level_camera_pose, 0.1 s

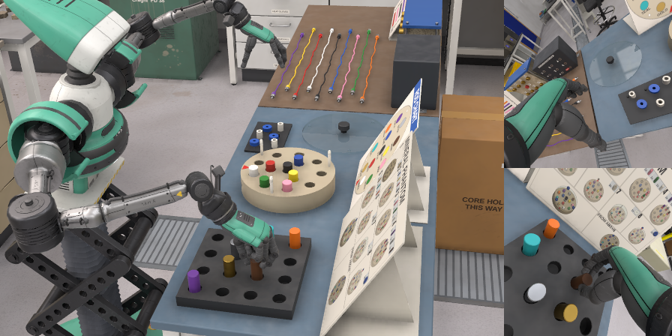R -42 974 1229, 0 100 0, 99 0 -14, 18, tips 16 30 124, 23 63 125, 6 63 125, -10 40 65, -21 39 59. L -11 858 2028, 0 100 0, -100 0 7, 96, tips 15 12 123, 21 -106 124, 4 -106 125, -13 -107 122, -28 -104 102. Base. Camera 1039, -3 52 86, 100 5 0
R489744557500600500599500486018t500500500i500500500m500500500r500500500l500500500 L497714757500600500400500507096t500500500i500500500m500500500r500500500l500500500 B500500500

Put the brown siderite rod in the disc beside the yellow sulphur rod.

R489733557500600500599500486002t501522492i498489496m500489495r500500497l500500498
